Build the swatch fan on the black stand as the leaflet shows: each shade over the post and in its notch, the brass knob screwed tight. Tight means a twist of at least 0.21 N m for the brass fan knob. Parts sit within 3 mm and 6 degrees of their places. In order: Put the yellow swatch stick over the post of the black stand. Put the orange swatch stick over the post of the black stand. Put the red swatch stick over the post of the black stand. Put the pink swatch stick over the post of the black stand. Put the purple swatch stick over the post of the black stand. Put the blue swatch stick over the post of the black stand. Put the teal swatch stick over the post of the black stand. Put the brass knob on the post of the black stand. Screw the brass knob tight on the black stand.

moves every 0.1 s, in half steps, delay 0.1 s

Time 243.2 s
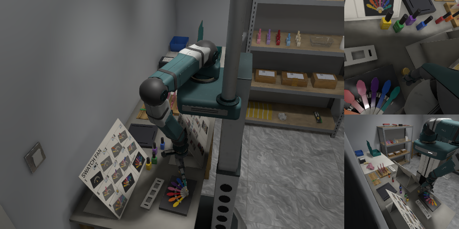C537 R505772487518586453494549587096t515488623i521605625m504607625e479632457

hold
hold
hold
hold
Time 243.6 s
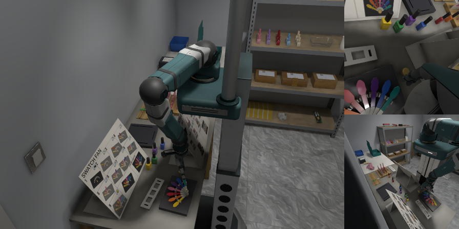C537 R505772487518586453494549587096t515488623i521605625m504607625e479632457

hold
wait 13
Ri501501499m501500500
Ri502501499m502500500
hold
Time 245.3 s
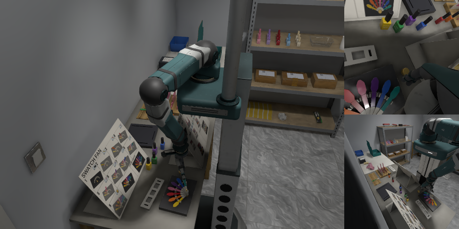C537 R505772487518586453494549587096t515488623i521604625m504607625e479632457

Ri502503499
hold
hold
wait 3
B493500499
